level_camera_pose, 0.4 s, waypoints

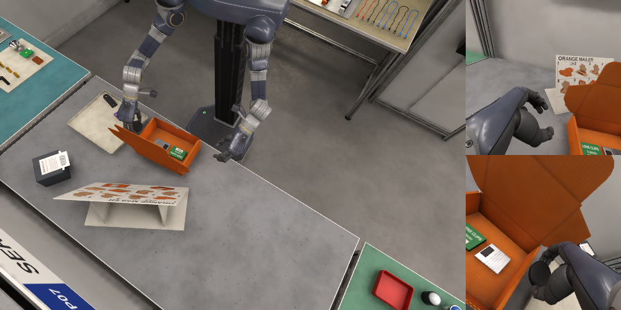R -387 1067 649, 0 100 1, -34 1 -94, 49, tips 15 15 124, 24 78 125, 7 80 125, -10 42 56, -22 42 51. L -9 978 484, -71 71 2, 3 0 100, 35, tips 15 -22 125, 23 -72 126, 6 -72 125, -10 -40 66, -22 -39 60. Base. Camera 1183, 5 90 43, 100 -5 0
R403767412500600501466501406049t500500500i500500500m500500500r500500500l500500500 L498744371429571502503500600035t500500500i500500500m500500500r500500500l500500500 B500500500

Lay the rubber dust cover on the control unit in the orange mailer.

R427774401500600500456500410034t501520497i499490498m500490498 L498744371429571502503501600035r500501500l500499499
